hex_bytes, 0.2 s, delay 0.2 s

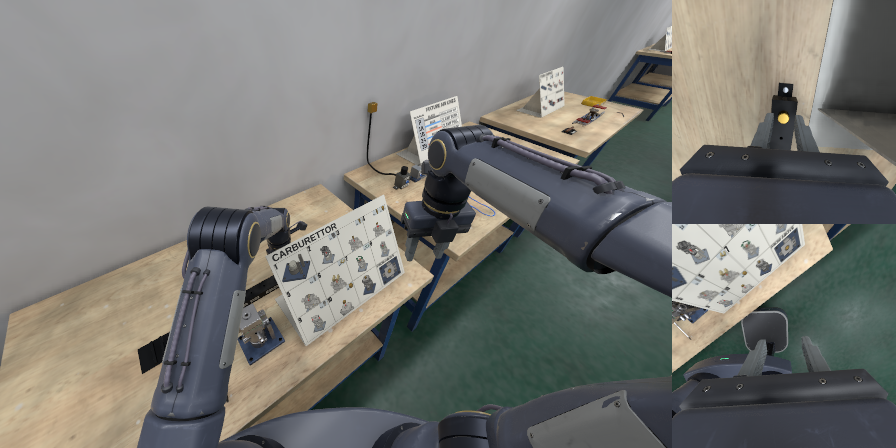R 179 403 340, 0 100 0, 99 0 12, 50. L -172 715 535, 0 100 0, 60 0 -80, 30. Base. Camera 771, 0 69 73, 100 0 0

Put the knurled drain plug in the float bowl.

8008008008008008008B27FB7FE830800800800BB0800800800
